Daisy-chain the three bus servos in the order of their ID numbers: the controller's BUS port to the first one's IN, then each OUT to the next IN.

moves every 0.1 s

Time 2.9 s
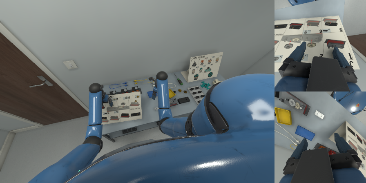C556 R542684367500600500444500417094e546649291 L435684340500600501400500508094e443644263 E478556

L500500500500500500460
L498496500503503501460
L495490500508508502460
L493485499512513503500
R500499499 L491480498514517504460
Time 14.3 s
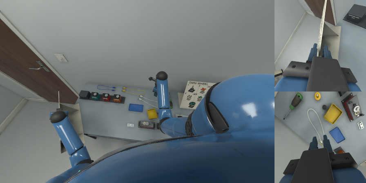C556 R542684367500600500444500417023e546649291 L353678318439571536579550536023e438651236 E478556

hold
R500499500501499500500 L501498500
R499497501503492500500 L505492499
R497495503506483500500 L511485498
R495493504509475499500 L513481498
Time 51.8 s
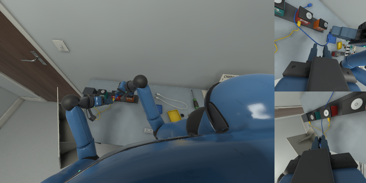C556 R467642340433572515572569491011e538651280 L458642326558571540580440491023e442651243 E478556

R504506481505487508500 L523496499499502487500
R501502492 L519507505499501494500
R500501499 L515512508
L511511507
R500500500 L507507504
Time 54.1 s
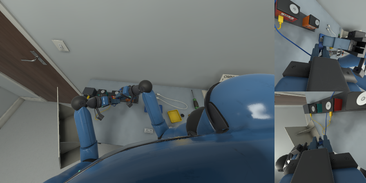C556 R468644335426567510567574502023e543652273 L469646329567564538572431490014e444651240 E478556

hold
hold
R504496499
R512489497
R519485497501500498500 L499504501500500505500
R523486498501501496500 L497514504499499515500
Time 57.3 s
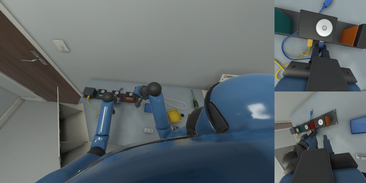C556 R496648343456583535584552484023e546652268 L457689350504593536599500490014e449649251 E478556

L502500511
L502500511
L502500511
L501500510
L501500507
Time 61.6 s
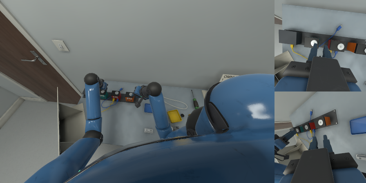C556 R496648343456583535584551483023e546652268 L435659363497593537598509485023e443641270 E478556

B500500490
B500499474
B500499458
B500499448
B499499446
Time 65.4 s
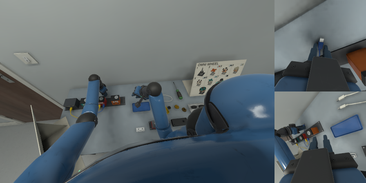C556 R496648343456583535584551483023e546652268 L425693370504600506588500452023e436626288 E478556

hold
L500500500
hold
hold
L500500500500500500477
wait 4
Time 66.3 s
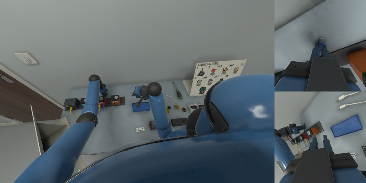C556 R496648343456583535584551483023e546652268 L425693370503600506588500452014e436626288 E478556

hold
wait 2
L499484500501499501500
L498467499502498501500
L495454494504495501500
L491447488506492501500
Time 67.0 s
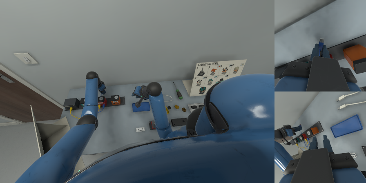C556 R496648342456583535584551483023e546652267 L424681369502599510590503456014e437630285 E478556

L489451477508490501500
L489460466508489502500
L489474453508489502500
L489486444507490501500
L489496440505490500500
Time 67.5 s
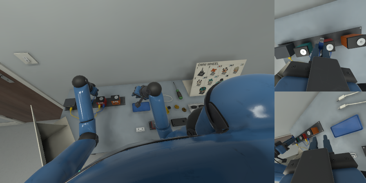C556 R496648343456583535584552483023e546652268 L418662348495597526596511475014e438643265 E478556

L489502439504490500500
L487507440503490500500
L483509443502490499500
L479511454499489497500
L475515467496489496500
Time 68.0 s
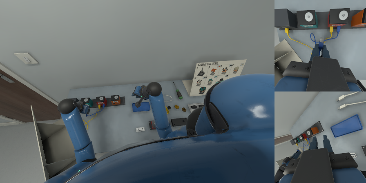C556 R496648343456583535584552484023e546652268 L410665318492595529599510495014e441651238 E478556

L472523488493489496500
L470530507490490495500
L473532520489492495500
L478531525490495497500
L485526523493497498500
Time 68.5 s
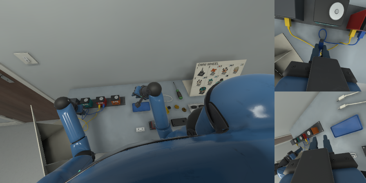C556 R496648342456583535584551483023e546652267 L396681320497599511599502510014e434649248 E478556

L491519519496498499500
L496511512
L499505506500499500500
L500502502
hold
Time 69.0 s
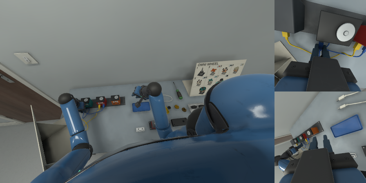C556 R496648343456583535584551483023e546652268 L393687327498600507599501513014e431646254 E478556

L500500500
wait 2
L500500501
L500500503
L500501505500500501500
L499500506
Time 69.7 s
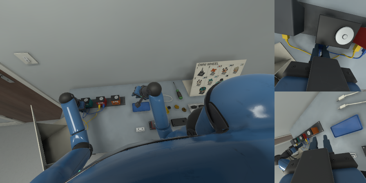C556 R496648343456583535584551483023e546652268 L393687328498600507599502513014e431646255 E478556

L499500506
L500500505
L500500506
L499500507
L499501508
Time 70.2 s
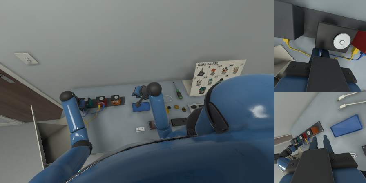C556 R496648343456583535584552484023e546652268 L392687331498600507599502513014e430645258 E478556

L499501508501500500500
L499501509
L498501511
L498501512
L499501511
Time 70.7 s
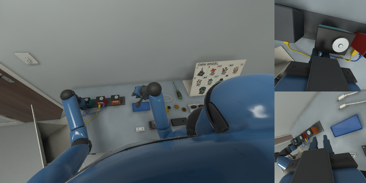C556 R495648343456583535584552484023e546653269 L392687333498600506599501513014e429644261 E478556

L499501509
L499501507
L499501504
L499501502
L500501502
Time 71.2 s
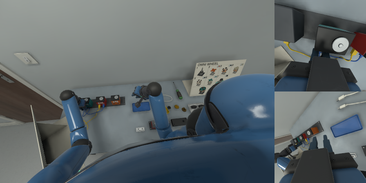C556 R496648343456583535584552483023e546652268 L392687332498600507599502513014e430644259 E478556

hold
hold
L500500500500500500500
hold
hold
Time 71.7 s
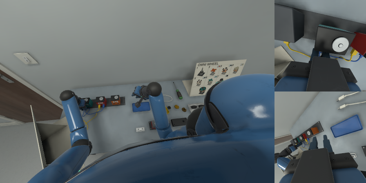C556 R496648343456583535584551483023e546652268 L392687332497600507599502513014e430644258 E478556

hold
L500500500500500500510
L500500500500500500509
hold
hold
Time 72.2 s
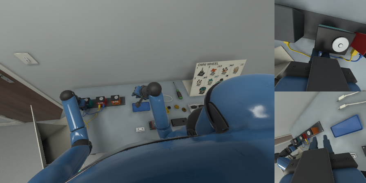C556 R496648343456583535584551483023e546652268 L392687332497600507599502513021e430644258 E478556

hold
hold
R500501500500499499500 L500498500
R502505503502493494500 L501491500501500500500
R504510507505487488500 L504482500502500500500
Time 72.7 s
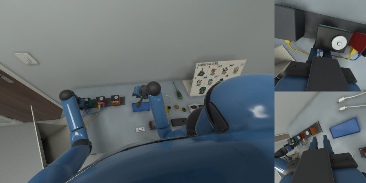C556 R496650344459585534588546491023e546652269 L392684332497600508599502513023e430644259 E478556

R506515511506480483500 L509478497503499501500
R508518514507474479500 L516477493504498501500
R510519515507472478500 L529476488507496501500
R510520515506470478500 L542475486510494501500
R510519516506468480500 L551475488511493499500
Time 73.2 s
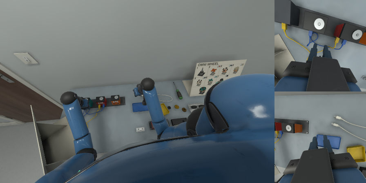C556 R501661352478593529590508543023e542652275 L408671327494598521598502521023e437649250 E478556

R510519516505468482500 L556476492510493496500
R511520517504467484500 L559478494510492492500
R511521517503466485500 L561480495511492489500
R510521517502466486500 L562481495512493485500
R510521516501467488500 L563481495514494481500
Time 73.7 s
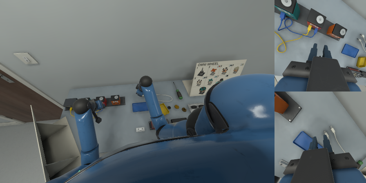C556 R506672361488596524544484588023e541651281 L441659324507590542592477532023e445652236 E478556

R509521515501470490500 L563480495518495477500
R507521513500475492500 L562480495520496474500
R504520509500484495500 L551483495517497476500
R501517506500491498500 L537487497513498481500
R500511504500496499500 L519493499508499489500
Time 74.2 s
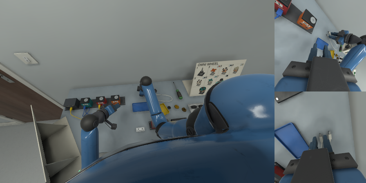C556 R509683367491598520509481598023e540651284 L468650322534566567573436525023e447652215 E478556

R500504502 L506498500
hold
hold
hold
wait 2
R500500500
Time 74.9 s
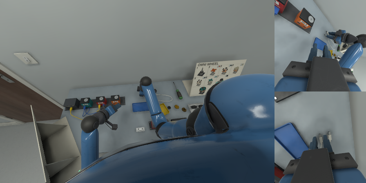C556 R509684367491598520509481598023e540650284 L468650322535564568572435524023e447652213 E478556

L500501501
hold
hold
hold
R501507500
R502515501
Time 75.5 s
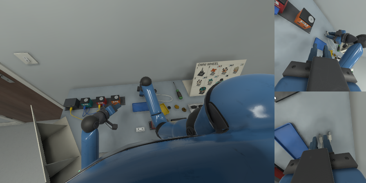C556 R509685367491598520509481598023e541651284 L468650322535564568572435524023e447652213 E478556

R501517502
R499516502
R499512501
R499507501
hold
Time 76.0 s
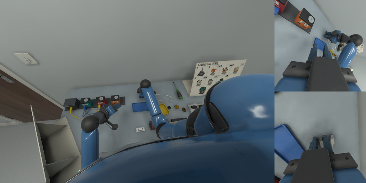C556 R509693368491598520509481598023e541651283 L468650322535564568572435524023e447652213 E478556

hold
hold
hold
R501500500500500500477
hold
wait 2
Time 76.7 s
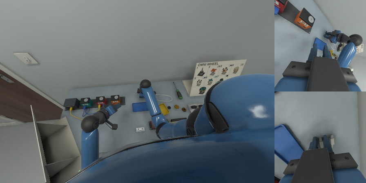C556 R509693368491598520509481598023e541651283 L468650322535564568572435524023e447652213 E478556

hold
hold
hold
hold
R499486504
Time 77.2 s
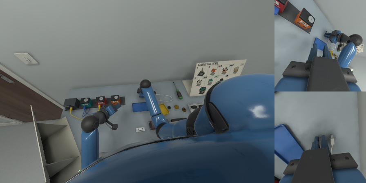C556 R509693368491598520509481598011e541651283 L468650322535564568572435524023e447652213 E478556

R498471508500500501500
R497459513501501501500
R495451516501502501500
R491446518502503502500
R487446519504505504500
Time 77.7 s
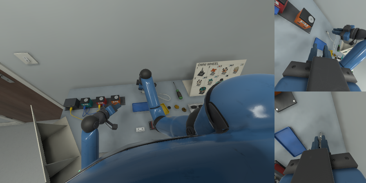C556 R506669376489597523513479597011e537647295 L468650322535564568572435524023e447652213 E478556

R479449519507510507500
R471452517508515511500
R463454511506519515500
R459457504502522520500
R461460494497522524500
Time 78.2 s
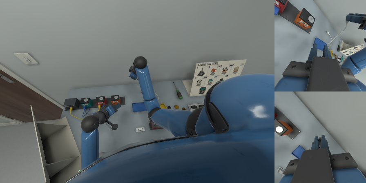C556 R489643383476590537547477585011e529642305 L468650322535564568572435524023e447652213 E478556

R466463486493520527500 L501498502499500501500
R474470479488517528500 L502489508494502507500
R480478475484514528500 L503478516490504512500
R486488473480511528500 L504466524490507513500
R491496472477509527500 L505459529494509510500
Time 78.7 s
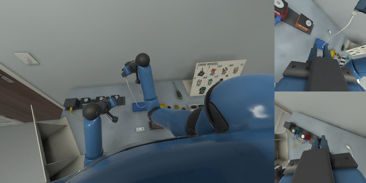C556 R475628371443577528571529564011e530642305 L469641329529576558582449526023e448652238 E478556

R495501470476506525500 L505460530503509502500
R497504469476504523500 L505468527512509494500
R497504474479503519500 L506482523513507491500
R498503480485501513500 L508495520511504492500
R500502490492500507500 L509506518
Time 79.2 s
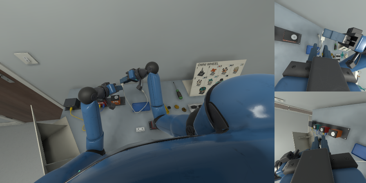C556 R473629357419558506556574537011e538647296 L473628344542565564581441506023e448649252 E478556

L510513516502500499500
R501501501499500500500 L509513514
L507510510
L504504504
L500501500
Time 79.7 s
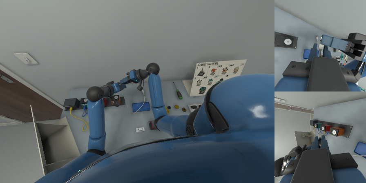C556 R473630356418557504555576535011e539648294 L477633350543563565580441505023e449649252 E478556

hold
L500500500
hold
hold
hold
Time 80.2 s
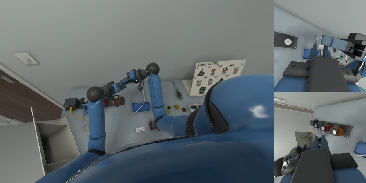C556 R473630356418557504555576535011e539648294 L477633350543563565580441505023e449649252 E478556

hold
hold
hold
L500500500500500500477
hold
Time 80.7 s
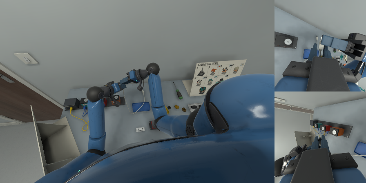C556 R473630356418557504555576535011e539648294 L477633350543563565580441505023e449649252 E478556

hold
hold
R500499500 L499500500
hold
hold
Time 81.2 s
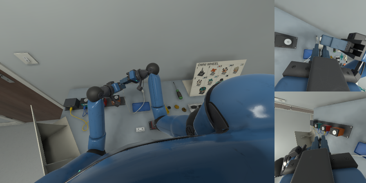C556 R473630356418557504555576535011e539648295 L477633350543563565580440505014e449649252 E478556

hold
R501499500500500500512
hold
hold
hold
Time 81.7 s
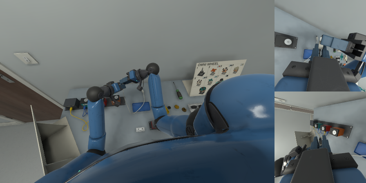C556 R473630356418557505555576535023e539648295 L477633350543563565580441505014e449649252 E478556

hold
hold
R504497499
R512492498
R518489499501500499500 L497506496497500503500
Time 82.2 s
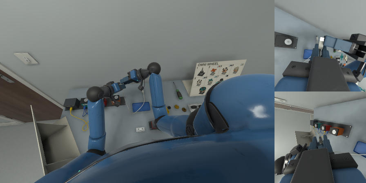C556 R476628356418557505555576535023e539647295 L477633350543563565580441505014e449649252 E478556

R520490501502501497500 L492519490492500510500
R518499506504502493500 L486533484487500517500
R515511511506504488500 L479545477482501523500
R513522517508505483500 L475551473482501524500
R512532521511506477500 L474553473485501521500
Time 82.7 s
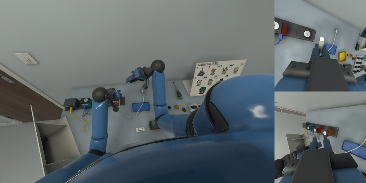C556 R485631361430569515569561538023e539647297 L468653340518587545595472516014e450649250 E478556

R514539523510506472500 L475551477489502516500
R520545524508506469500 L476547482494503512500
R526547526506505471500 L479544488497503510500
R531546525504503476500 L482541494499502508500
R534543524502501483500 L486535501500501505500
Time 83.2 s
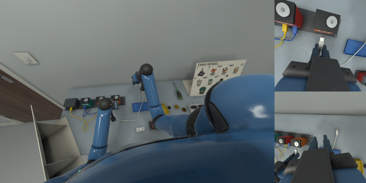C556 R497655375474591531592513537023e536647295 L456679331499594534599496513014e449652237 E478556

R534541523501501488500 L491528505500501503500
R529536520502501492500 L495519507500501502500
R523528516502500496500 L497510505
R515517510501500498500 L499503503
R506507503
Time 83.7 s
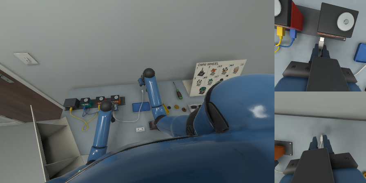C556 R511672385486593533593501537023e539648294 L452689334496594534599500512014e448652236 E478556

hold
hold
hold
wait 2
L500500501
L500500503
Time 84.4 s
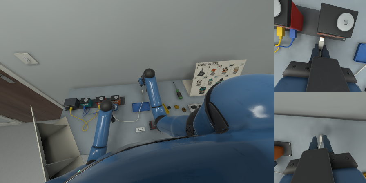C556 R511673385487593533593500537023e539648294 L452689334496594534599500512014e448652237 E478556

L499499505
L499499505
L499500505
L500500505
L499500506
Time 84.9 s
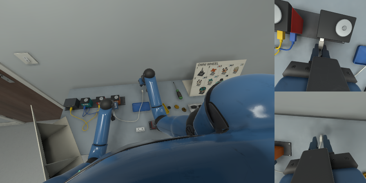C556 R511673385487593533593500537023e539648294 L452689337496594534599500512014e448651240 E478556

L499500508
L499500508
L499500509
L499501510
L499501511
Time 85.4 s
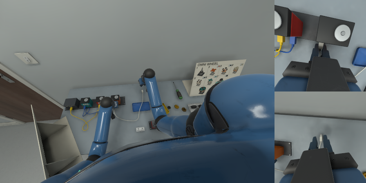C556 R511672385487593534593500537023e539648295 L452689340496594533599500512014e448651243 E478556

L499500511
hold
L499501509
L499501507
L500501504
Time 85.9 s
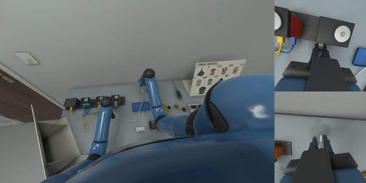C556 R511672385487593534593500537023e539648295 L452689340496595532599500512014e448651244 E478556

L500500502
hold
hold
R500502500500501500500
R500511497499506500500
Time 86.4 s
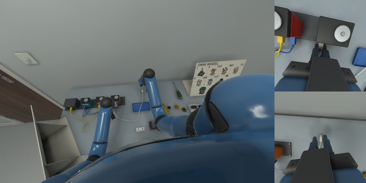C556 R511673385487593534593500536023e539648294 L452689339496594533599500512014e448651242 E478556

R500521495497512499500
R499529498497512499500
R498532503499508500500
R499528505500504500500
R499521506
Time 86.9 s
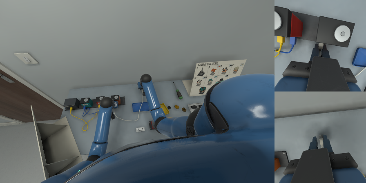C556 R511687385493594532598500520023e539649291 L452689339496594533599500512014e448651242 E478556

R499516506
R499511504500500500500
R499505502
R500501501
hold
hold
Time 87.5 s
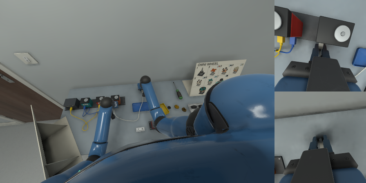C556 R511692386493594532598500520023e539648292 L452689339496594533599500512014e448651242 E478556

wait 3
R500500501
hold
hold
R500501501
hold
R500500501500500500477
hold
hold
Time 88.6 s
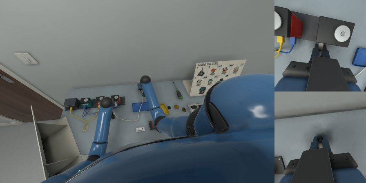C556 R511693387493594532598500520012e539648293 L452689339496594533599500512014e448651242 E478556

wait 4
L500500500500500500500
hold
hold
hold
L500500501500500500510
L500500501500500500509
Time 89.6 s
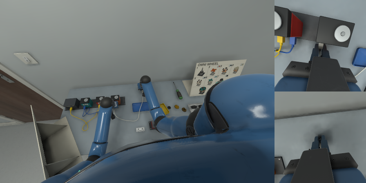C556 R511693387493594532598500520011e539648292 L452689339496594533599500512014e448651242 E478556

hold
hold
hold
hold
R499495499500501500500 L500496499
